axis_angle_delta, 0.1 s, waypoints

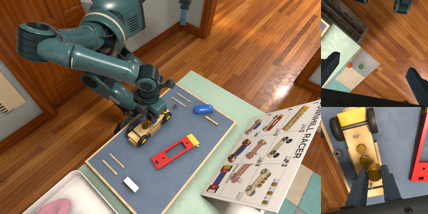R 302 -473 125, 1 0 -100, 86 -51 1, 22. L 352 -15 272, 0 0 -100, 0 100 0, 110. Base. Camera 420 -870 758, -12 58 -81, 98 20 0

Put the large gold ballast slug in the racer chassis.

right position: -1.8 -0.5 -0.6; rotation: 0.20 0.74 0.64 0.5; gripper: 1.7
left position: 0.0 0.0 0.0; rotation: 0.34 -0.93 0.13 0.1
base: 0.0 0.0 0.0
